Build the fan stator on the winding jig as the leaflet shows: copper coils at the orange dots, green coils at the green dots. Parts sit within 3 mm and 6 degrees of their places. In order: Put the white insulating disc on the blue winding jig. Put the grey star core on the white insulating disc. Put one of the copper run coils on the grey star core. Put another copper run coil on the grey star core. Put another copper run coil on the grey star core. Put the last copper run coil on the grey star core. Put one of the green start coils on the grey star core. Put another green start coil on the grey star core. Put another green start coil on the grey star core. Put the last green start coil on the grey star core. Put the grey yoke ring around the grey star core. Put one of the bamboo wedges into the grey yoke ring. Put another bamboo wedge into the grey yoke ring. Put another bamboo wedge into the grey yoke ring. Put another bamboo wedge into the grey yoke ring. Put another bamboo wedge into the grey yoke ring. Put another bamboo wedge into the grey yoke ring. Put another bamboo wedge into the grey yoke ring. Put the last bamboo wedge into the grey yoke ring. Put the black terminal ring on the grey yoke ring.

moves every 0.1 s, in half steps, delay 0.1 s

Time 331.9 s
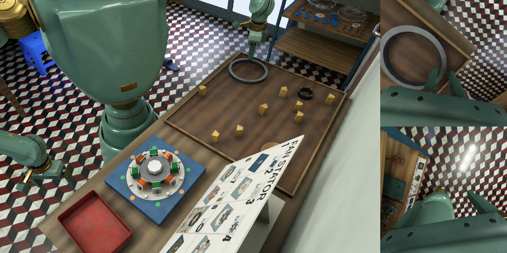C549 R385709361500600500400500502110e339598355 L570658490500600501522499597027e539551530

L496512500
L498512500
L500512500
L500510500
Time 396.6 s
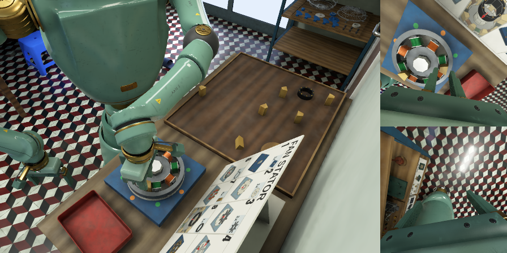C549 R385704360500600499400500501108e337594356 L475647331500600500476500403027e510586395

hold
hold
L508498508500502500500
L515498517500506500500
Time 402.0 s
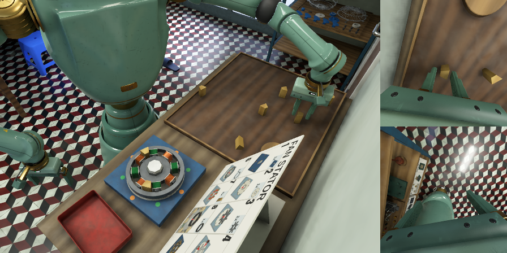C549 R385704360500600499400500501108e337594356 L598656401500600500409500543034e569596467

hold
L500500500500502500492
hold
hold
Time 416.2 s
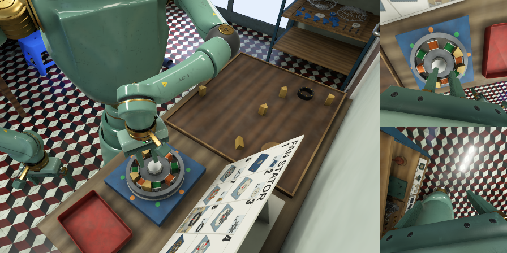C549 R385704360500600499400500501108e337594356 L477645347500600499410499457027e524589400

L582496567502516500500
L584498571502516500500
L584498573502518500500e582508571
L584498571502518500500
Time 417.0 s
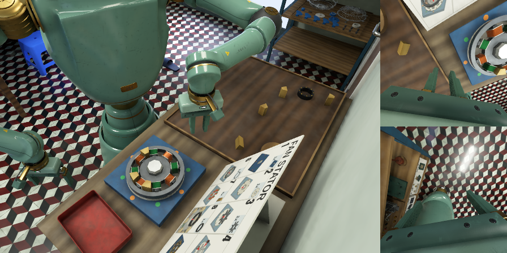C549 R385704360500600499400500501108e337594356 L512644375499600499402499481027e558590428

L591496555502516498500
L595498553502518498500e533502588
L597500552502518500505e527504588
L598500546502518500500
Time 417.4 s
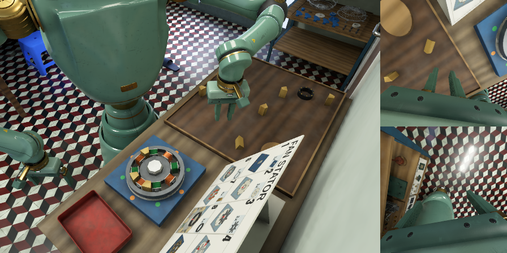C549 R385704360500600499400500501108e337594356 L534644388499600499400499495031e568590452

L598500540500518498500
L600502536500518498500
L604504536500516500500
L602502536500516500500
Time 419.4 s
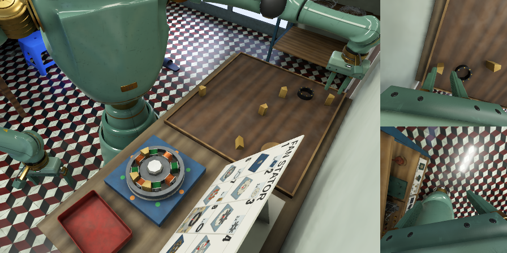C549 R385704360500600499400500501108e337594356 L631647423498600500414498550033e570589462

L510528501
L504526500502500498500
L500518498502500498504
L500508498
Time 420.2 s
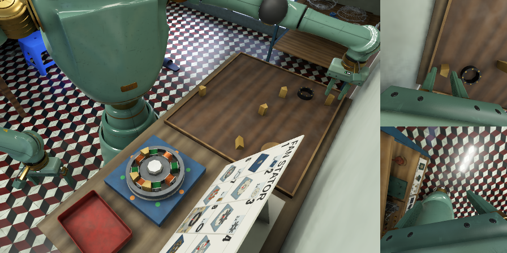C549 R385704360500600499400500501108e337594356 L633654423499600500414499551034e568590453

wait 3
L500500502
L500502504
L500504504
L500506504
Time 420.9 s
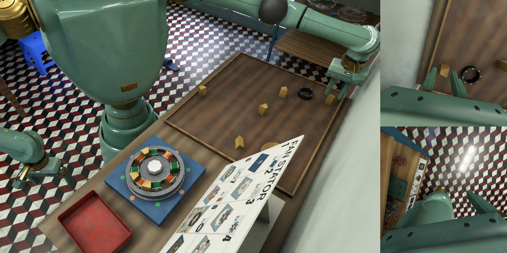C549 R385704360500600499400500501108e337594356 L633654423499600500414499551034e569590454

L500506502
L500506502
L500506502
L500506502
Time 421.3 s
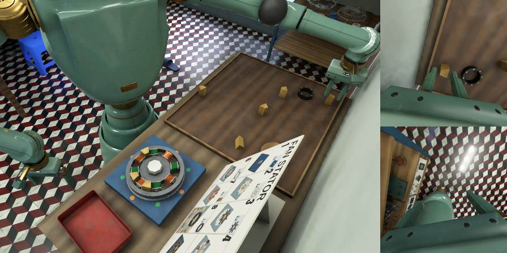C549 R385704360500600499400500501108e337594356 L633656424499600500414499551034e568591453

L498504502
L498502502
L498502502
hold
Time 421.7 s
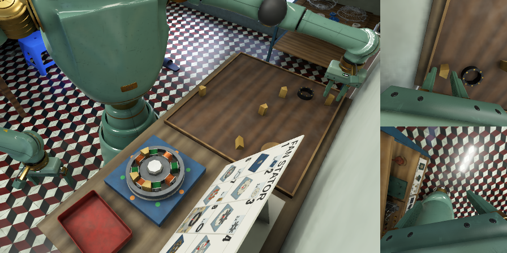C549 R385704360500600499400500501108e337594356 L633656424499600500414499551034e568591454

hold
L500498500500500500492
hold
hold
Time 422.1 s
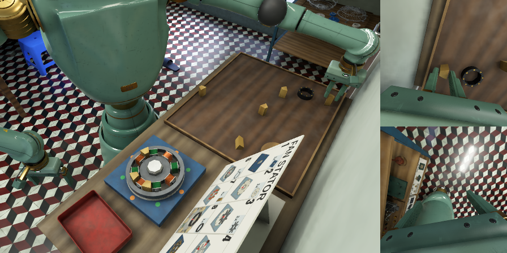C549 R385704360500600499400500501108e337594356 L633656424499600500414499551026e568591454

hold
L500498502500500500491
hold
hold
L500500500500500500491
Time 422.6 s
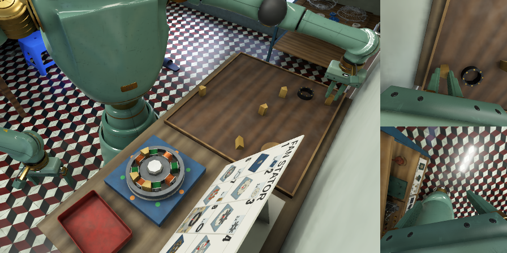C549 R385704360500600499400500501108e337594356 L633656424499600500414499551018e568591454

hold
hold
hold
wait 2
L500490502
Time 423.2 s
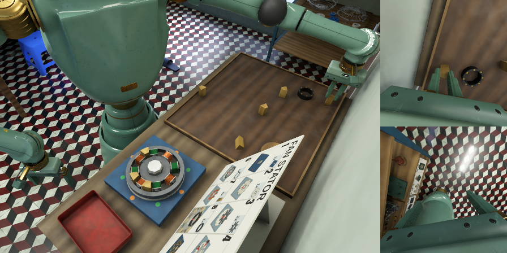C549 R385704360500600499400500501108e337594356 L633656424499600500414499551018e568591453

L500478502
L500462500
L498450498
L494438498
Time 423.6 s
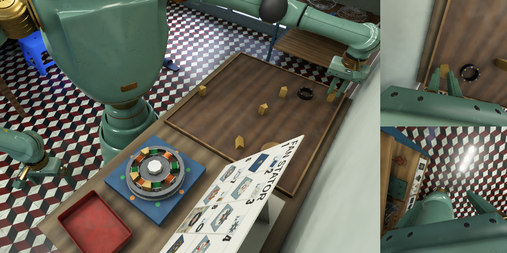C549 R385704360500600499400500501108e337594356 L633651424499600500414499551018e569590456

L482432493
L455448487498498500500e510486567
L425472480500496500500e508492581
L405490477500496502500
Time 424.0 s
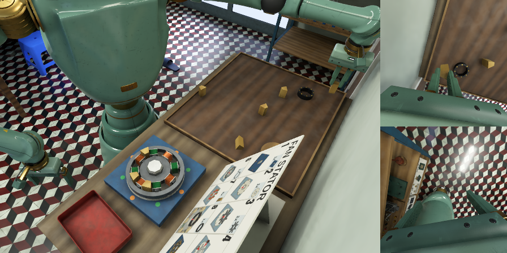C549 R385704360500600499400500501108e337594356 L627639422500600500414500550018e571586465

L395498474500496504500
L393500472500496504500
L392500468500496504500
L394500468500494504500
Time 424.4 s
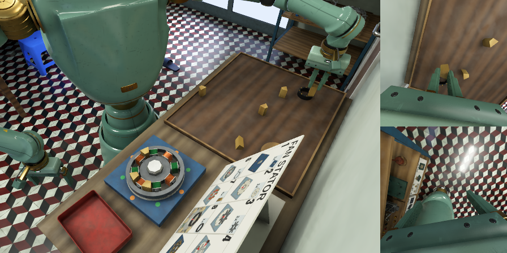C549 R385704360500600499400500501108e337595356 L603638415500600500412500548018e571585479

L396502470500494502500
L394502470500496502500
L391500472500496502500
L391500472500496502500
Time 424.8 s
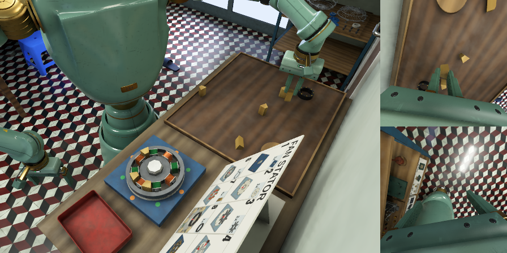C549 R385704360500600499400500501108e337595356 L583638409500600500411500545018e571585480

L394502470500496502500
L396498466500496502500
L396496464500496502500
L398494462500494502500
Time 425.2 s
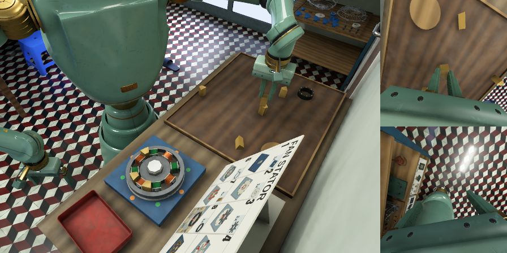C549 R385704360499600499400499501108e337595356 L559638402500600500409500541018e571587472

L398498462500494502500
L400498460500496502500
L402500458500496500500
L404500457500496500500
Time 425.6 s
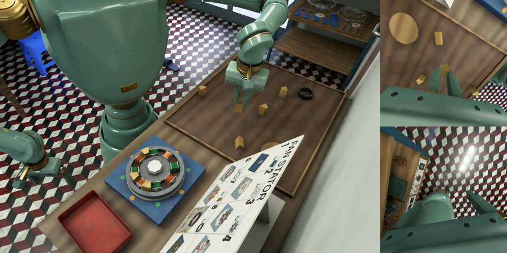C549 R385704360499600499400499501108e337595356 L538638393500600500407500538018e570588457

L404498455500496502500
L404498455498496502500
L405498453498496500500
L407500449500496500500
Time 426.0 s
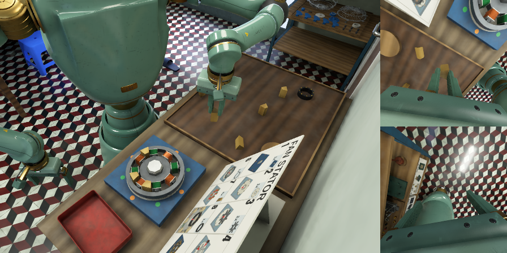C549 R385704360499600499400499501108e337595356 L518638383500600500406500535018e564588438

L409500443500494502500
L409500441
L411500443498496500500e434504422
L409498445498496500500e430504426
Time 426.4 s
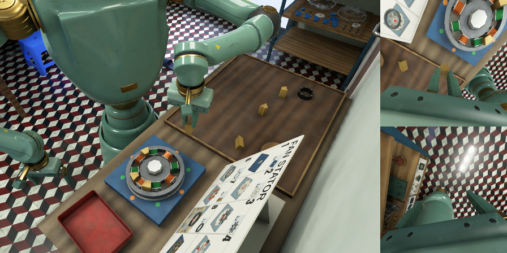C549 R385704360499600499400499501108e337594356 L498638371500600501405500532018e551587419

L411498445498496502500e428500432
L415500445498496502500e425500438
L417500445498496502500e421500445
L422500456498496500500e426502456
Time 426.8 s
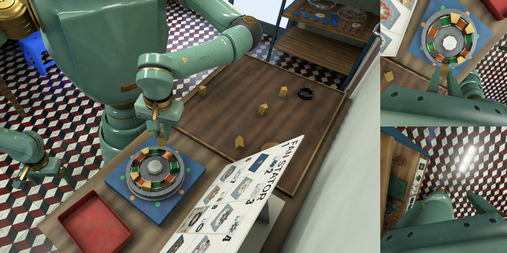C549 R385704360500600499400500501108e337594356 L480638359500600501404500529018e535587405

L432500464498496500500
L446500471
L457500476498498502500
L471506482
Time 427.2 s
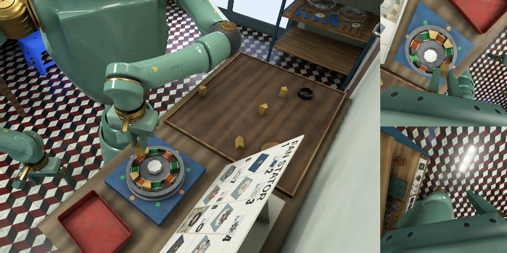C549 R385704360500600499400500501108e337594356 L468638352500600500404500526018e522587399

L481514489
L492518494
L498516498
hold
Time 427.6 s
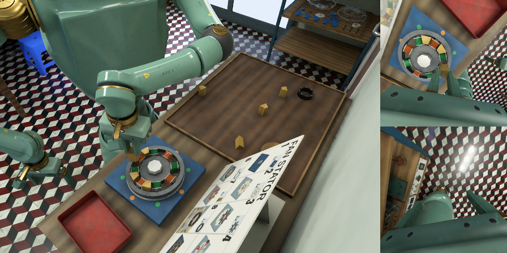C549 R385704360500600499400500501108e337594356 L465642351500600500403500526018e520589398

hold
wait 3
L500500500
L500502500
L500504498
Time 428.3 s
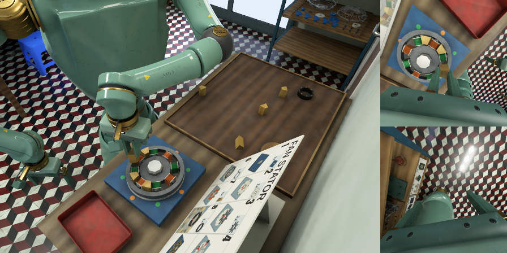C549 R385704360500600499400500501108e337594356 L465642351499600500403500526018e519589398

L500504498
L500504498
L500504498
hold
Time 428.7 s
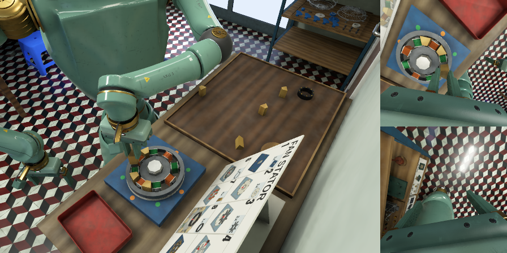C549 R385704360500600499400500501108e337594356 L465643350499600500404500526018e519590398

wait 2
L502500502
hold
L500502502
L498504500
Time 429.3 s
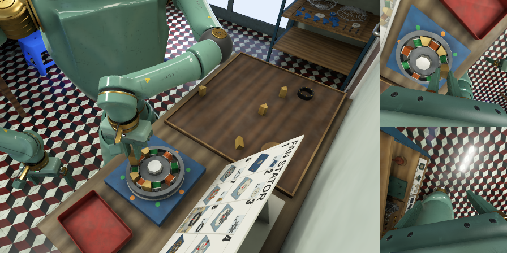C549 R385704360500600499400500501108e337594356 L465644350499600500403500526018e519590398

L498504500
L500504500
L500504500
L500506500
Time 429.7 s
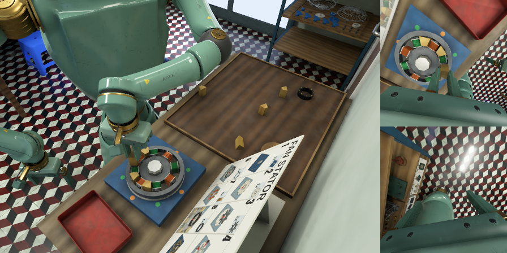C549 R385704360500600499400500501108e337594356 L465645350499600500403500526018e519591398

L500506502
L500506502
L500506500
L500506500
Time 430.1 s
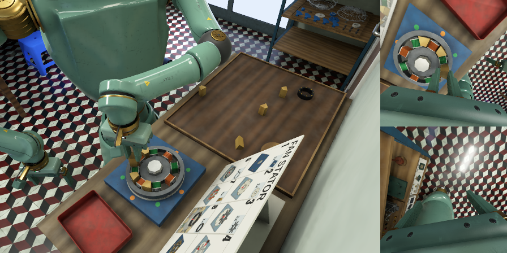C549 R385704360500600499400500501108e337594356 L465646350499600500403500526018e519592398

L498506500
L498506502
L500508502
L502510502
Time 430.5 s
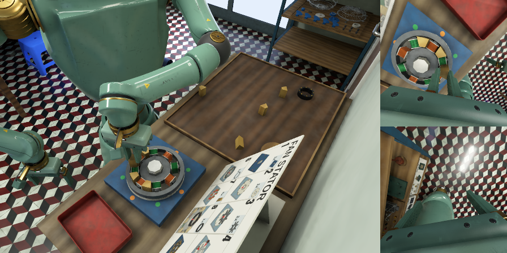C549 R385704360500600499400500501108e337594356 L465648350500600500403500526018e518593399

L502510502
L502510502
L500508502
L500506502
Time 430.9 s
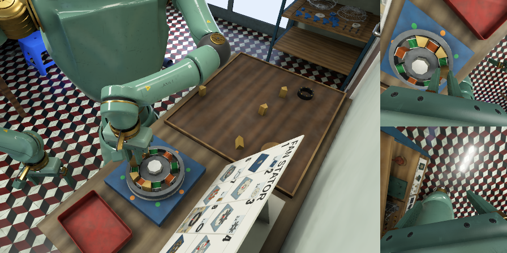C549 R385704360500600499400500501108e337594356 L465650350499600500404500526018e518594399

L500504502
L500504502
L500504502
L500504500
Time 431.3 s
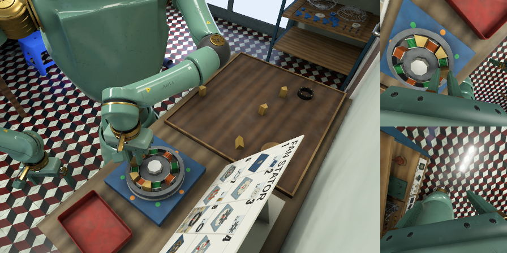C549 R385704360500600499400500501108e337594356 L465651350499600500403500526018e518595399

hold
L498502500
hold
hold
L500502502
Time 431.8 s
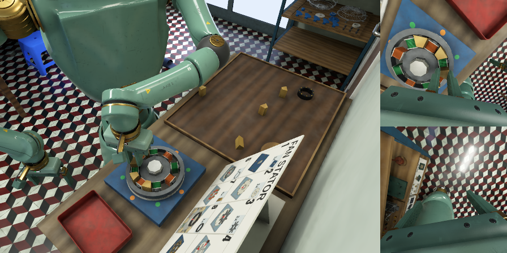C549 R385704360500600499400500501108e337594356 L465652350500600499403500526018e518595399

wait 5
L500502502500498500515
L500502502500498500509
hold
hold
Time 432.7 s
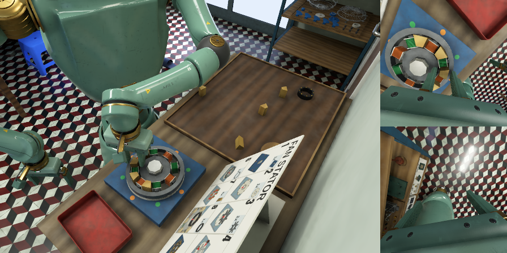C549 R385704360500600499400500501108e337594356 L465652350500600499403500525028e518596399

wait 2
L500496500
L500494500
L500490500
L500486500
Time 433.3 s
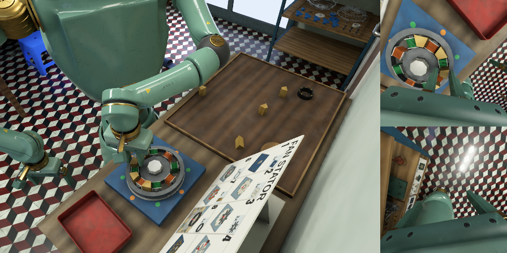C549 R385704360500600499400500501108e337594356 L465651350500600499403500525027e518595399

L500484500
L500480500
L498480502
L500480502
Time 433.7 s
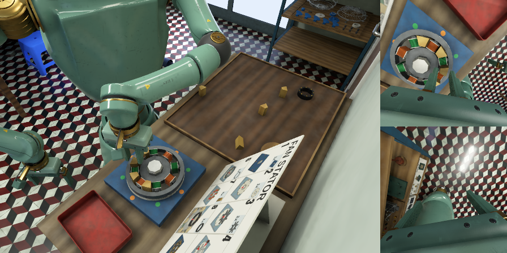C549 R385704360500600499400500501108e337594356 L465647350499600499403500525027e519592399

L500484502
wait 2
L500500500
hold
L504498504
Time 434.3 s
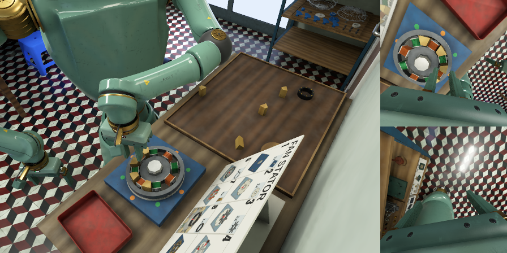C549 R385704360500600499400500501108e337594356 L465645350500600499403500525027e519591398

L512500509
L525500515
L537500526
L550500535502498500504e553506525
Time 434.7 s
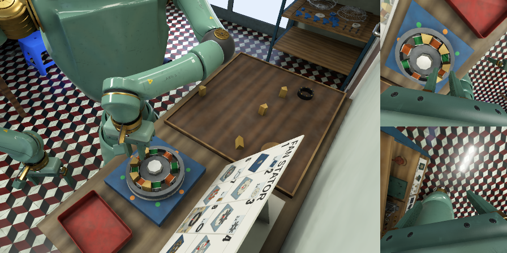C549 R385704360500600499400500501108e337594356 L469646352500600499403500525027e525591401

L562500540
L574496546500496500497
L583494551500496500500
L589494555
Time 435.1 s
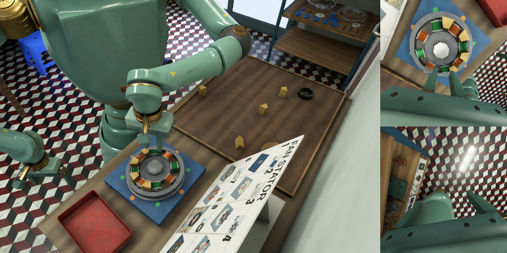C549 R385704360500600499400500501108e337594356 L482645361499600499403500523028e540591410

L591496559502498500500e576500568
L589500559502496500500e570504574
L587504559502496498500e564502576
L587502559502496498505e560498579
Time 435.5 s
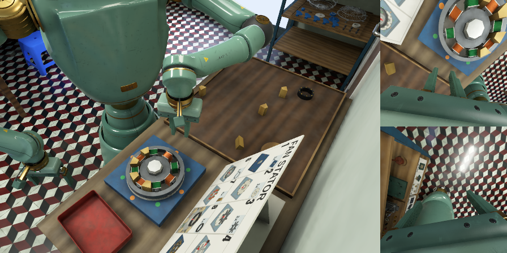C549 R385704360500600499400500501108e337594356 L501645373499600499402499521028e555592425

L587498559502496500500e555496585
L591494559502496500500e549494591
L593496559502496500497
L593500561
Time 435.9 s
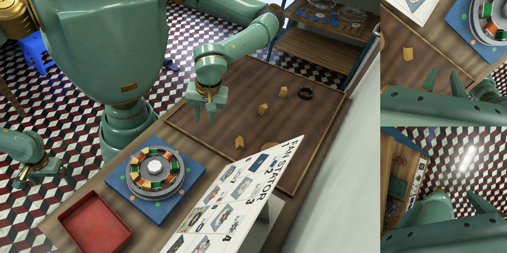C549 R385704360500600499400500501108e337594356 L517645384499600499402499519033e564591440

L591502561502498498500
L587500559502496498500
L585498557
L585498557500496500500
